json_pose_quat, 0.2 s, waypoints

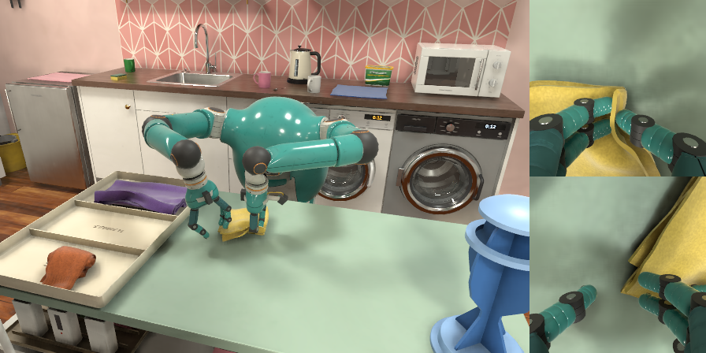R 593 -26 841, -17 20 -96, -77 58 26, 39, tips 0 -29 146, 12 27 147, -12 28 147. L 532 76 826, -23 -8 -97, 96 12 -24, 0, tips 0 7 142, 12 -10 145, -12 -11 145. Base. Camera 1433 367 1408, -88 -26 -41, -29 96 1
{"right": {"position": [0.593, -0.026, 0.841], "rotation": [0.033, 0.441, -0.887, -0.128], "gripper": 0.039, "thumb": [0.000, -0.029, 0.146], "index": [0.012, 0.027, 0.147], "middle": [-0.012, 0.028, 0.147]}, "left": {"position": [0.532, 0.076, 0.826], "rotation": [0.060, -0.656, -0.745, 0.109], "gripper": 0.000, "thumb": [0.000, 0.007, 0.142], "index": [0.012, -0.010, 0.145], "middle": [-0.012, -0.011, 0.145]}, "base": [0.000, 0.000, 0.000]}

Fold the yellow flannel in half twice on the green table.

{"right": {"position": [0.590, -0.017, 0.845], "rotation": [0.032, 0.537, -0.836, -0.112], "thumb": [0.000, -0.028, 0.146], "middle": [-0.012, 0.027, 0.146]}, "left": {"position": [0.532, 0.075, 0.824], "rotation": [0.061, -0.656, -0.744, 0.110], "thumb": [0.000, -0.010, 0.132], "index": [0.012, 0.006, 0.138], "middle": [-0.012, 0.005, 0.138]}}
